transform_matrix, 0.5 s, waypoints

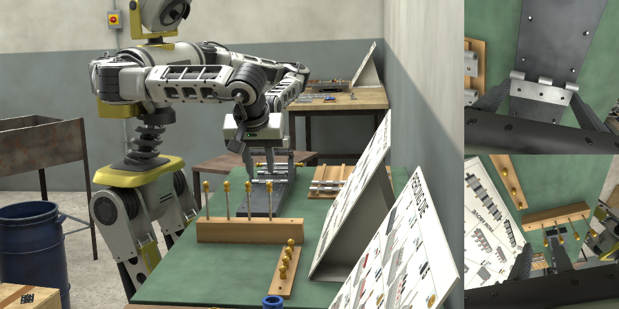R 511 -342 205, -16 50 -85, -96 -29 0, 33. L 316 119 42, 0 0 -100, -96 -29 0, 100. Base. Camera 1067 -1470 511, -47 86 -22, 88 47 -5
right matrix: 0.248 -0.956 -0.155 0.511 -0.812 -0.292 0.505 -0.342 -0.528 0.001 -0.849 0.205; gripper: 0.033
left matrix: 0.289 -0.957 0.001 0.316 -0.957 -0.289 -0.002 0.119 0.002 0.000 -1.000 0.042; gripper: 0.100
base: 0.000 0.000 0.000

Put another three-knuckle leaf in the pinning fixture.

right matrix: 0.249 -0.956 -0.154 0.511 -0.813 -0.293 0.504 -0.342 -0.527 0.000 -0.850 0.205
left matrix: 0.289 -0.957 0.006 0.316 -0.957 -0.289 -0.005 0.119 0.006 -0.005 -1.000 0.041; gripper: 0.110
